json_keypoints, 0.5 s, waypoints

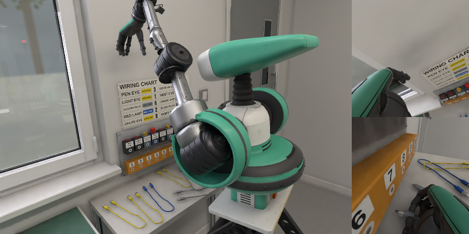R 532 -351 11, 50 -12 -86, -24 -97 0, 2, tips 17 34 106, 19 57 109, 6 45 64, -10 42 57, -22 42 51. L 515 -20 690, 3 0 -100, -100 0 -3, 96, tips 15 12 123, 21 -106 124, 4 -106 125, -13 -107 122, -28 -104 102. Base. Camera -227 649 666, 60 -75 -27, -79 -61 -5
{"right": {"points": [472.2, -336.3, 114.3, 534.9, -340.2, 11.4, 529.6, -361.7, 11.4], "thumb": [17.5, 33.8, 106.3], "index": [19.1, 57.0, 108.6], "middle": [6.5, 44.7, 63.6], "ring": [-10.4, 42.5, 56.5], "little": [-21.6, 41.9, 51.1]}, "left": {"points": [510.9, -19.6, 810.0, 456.8, -19.6, 688.2, 572.8, -20.0, 692.0], "thumb": [15.0, 12.0, 123.1], "index": [21.1, -105.6, 124.2], "middle": [4.0, -106.2, 125.3], "ring": [-12.6, -106.9, 121.5], "little": [-28.2, -104.4, 102.2]}, "base": [0.0, 0.0, 0.000]}

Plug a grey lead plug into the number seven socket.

{"right": {"points": [451.9, -334.3, 133.5, 514.4, -339.2, 30.6, 509.6, -358.6, 30.6], "thumb": [18.3, 41.4, 102.5], "index": [20.3, 49.7, 104.6], "middle": [6.5, 44.4, 63.5], "ring": [-10.6, 42.6, 56.8], "little": [-21.2, 41.9, 50.9]}, "left": {"points": [511.0, -19.7, 810.0, 456.9, -19.7, 688.2, 572.9, -20.1, 691.9]}, "base": [0.1, 0.0, 0.000]}
